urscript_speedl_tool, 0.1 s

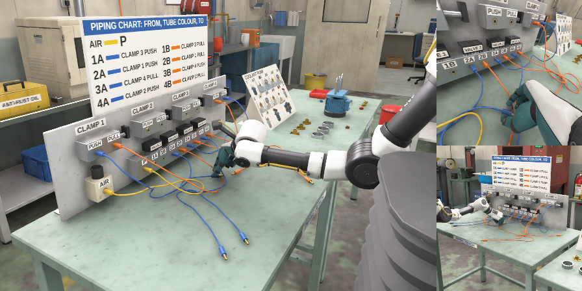R -7 502 996, -47 88 0, 1 1 100, 11, tips 15 29 124, 15 65 126, 6 43 74, -10 41 66, -21 39 60. Base. Camera 528, 0 38 92, 100 -1 0

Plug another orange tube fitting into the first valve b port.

speedl(in_tool([-0.015, 0.001, 0.026, 0.00, 0.00, 0.00]), a=5)
rq_move(227)
set_thumb([0.000, 0.000, 0.000])
set_index([0.000, 0.000, 0.000])
set_middle([0.000, 0.000, 0.000])
set_ring([0.000, 0.000, 0.000])
set_little([0.000, 0.000, 0.000])
set_base([0.000, 0.000, 0.00])
